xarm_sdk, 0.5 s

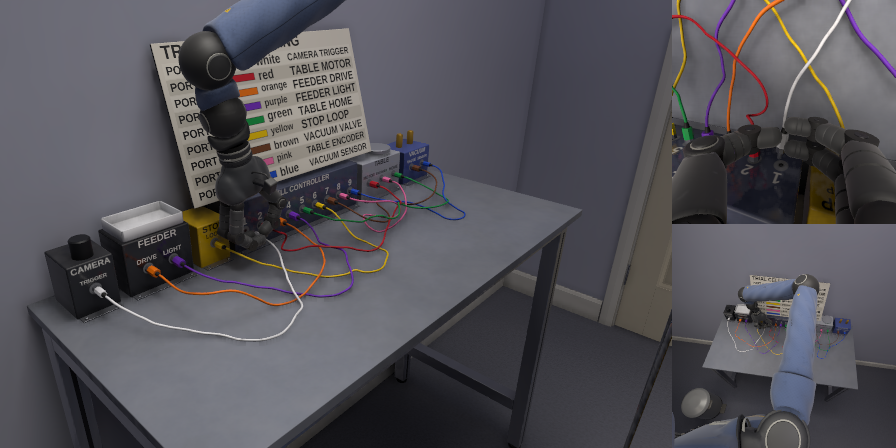R 808 -276 45, -8 -23 -97, 36 90 -25, 2, tips 0 -14 159, 15 9 160, -15 11 161. Camera 329 552 505, 33 -85 -41, -93 -36 0
arm.set_servo_cartesian([807.9, -275.8, 45.4, -165.6, 0.4, 158.5])
arm.set_gripper_position(10)
arm.move_thumb(0.0, -14.0, 159.0)
arm.move_index(15.2, 9.5, 160.2)
arm.move_middle(-15.2, 11.1, 160.8)

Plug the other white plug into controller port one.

arm.set_servo_cartesian([815.5, -279.4, 44.2, -165.8, -0.2, 165.1])
arm.set_gripper_position(0)
arm.move_thumb(0.0, 2.7, 147.8)
arm.move_index(15.2, -3.6, 152.1)
arm.move_middle(-15.2, -4.0, 151.7)
